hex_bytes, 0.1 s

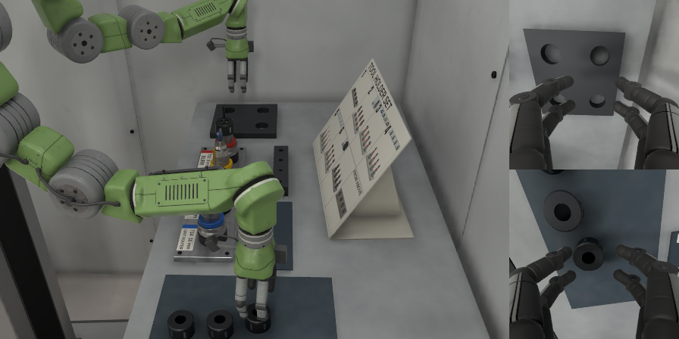R -15 750 694, 0 100 1, 20 -1 98, 53, tips 18 -35 147, 18 35 147, -18 34 147, -18 -34 147. L -68 693 1524, -1 100 0, 4 0 100, 51, tips 18 34 147, 18 -34 147, -18 -34 147, -18 34 146. Base. Camera 812, -1 55 83, 100 3 0

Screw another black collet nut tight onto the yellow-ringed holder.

8057F3812800800800945800800800800800800800800800800800800800800800800800800977800800800800800800800800800800800800800800800
